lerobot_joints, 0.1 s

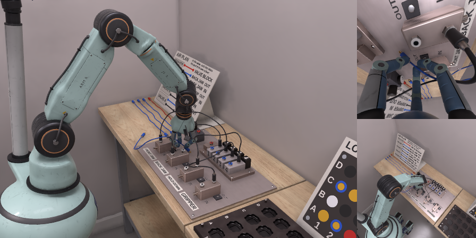R joints 11 22 112 30 39 -159, 444 -21 47, 8 27 -96, -57 80 18, 15, tips 0 -26 146, 8 5 147, -9 5 147. Torso joints 255. Camera -279 -1015 755, 53 73 -44, 81 -59 -2
{"j1.pos": 11.4, "j2.pos": 22.3, "j3.pos": 112.1, "j4.pos": 29.7, "j5.pos": 39.2, "j6.pos": -158.9, "grip.pos": 10, "thumb_x.pos": 0.0, "thumb_y.pos": -26.1, "thumb_z.pos": 146.5, "index_x.pos": 8.1, "index_y.pos": 5.4, "index_z.pos": 146.8, "middle_x.pos": -8.7, "middle_y.pos": 5.0, "middle_z.pos": 146.6, "t1.pos": 255.0}

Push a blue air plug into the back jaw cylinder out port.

{"j1.pos": 11.4, "j2.pos": 22.4, "j3.pos": 112.1, "j4.pos": 29.7, "j5.pos": 39.2, "j6.pos": -158.9, "grip.pos": 6, "thumb_x.pos": 0.0, "thumb_y.pos": -16.1, "thumb_z.pos": 148.2, "index_x.pos": 8.1, "index_y.pos": 5.3, "index_z.pos": 146.8, "middle_x.pos": -9.0, "middle_y.pos": 4.9, "middle_z.pos": 146.5, "t1.pos": 255.0}
